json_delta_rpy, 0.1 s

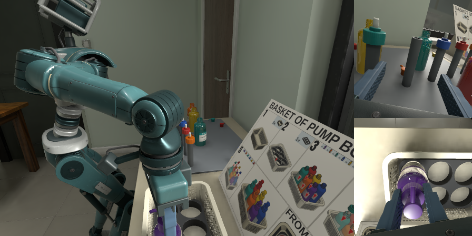R 19 -761 941, 0 0 -100, 27 96 0, 31. L 339 -227 895, 51 -86 0, -86 -51 0, 80. Base. Camera -114 -1010 1241, 52 78 -34, 82 -57 -4

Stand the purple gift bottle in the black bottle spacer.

{"right": {"position": {"x": -0.1, "y": -0.1, "z": -1.3}, "grip": 0.42}}
